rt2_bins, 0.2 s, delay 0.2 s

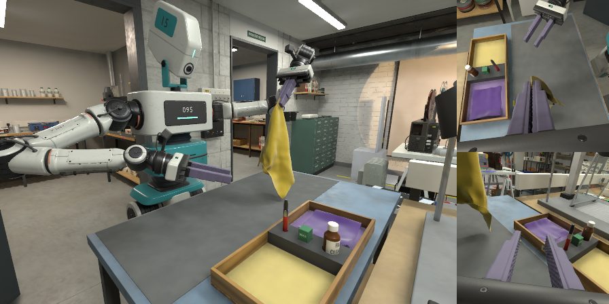R 453 -90 162, 64 73 -24, 75 -66 -2, 40. L 457 191 375, 0 -67 -74, -100 0 0, 2. Base. Camera 892 -532 364, -68 70 -20, 72 70 -1

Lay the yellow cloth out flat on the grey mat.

0 117 141 133 136 121 150 175 128 128 128 128 128 128 249 128 128 128
